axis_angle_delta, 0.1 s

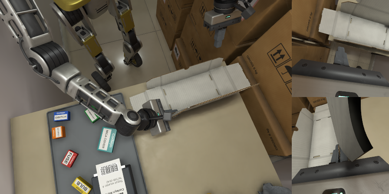R 600 -95 36, 33 72 -61, 91 -42 0, 3. L 522 197 101, 43 -18 -88, -39 -92 0, 0. Base. Camera 607 -250 642, -20 19 -96, 67 74 1

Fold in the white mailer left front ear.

right position: -0.1 0.1 -0.6; rotation: -0.44 0.72 -0.54 0.6; gripper: 0.0
left position: 0.1 -0.1 -1.7; rotation: 0.30 0.96 0.00 1.6
base: 0.0 0.0 0.0
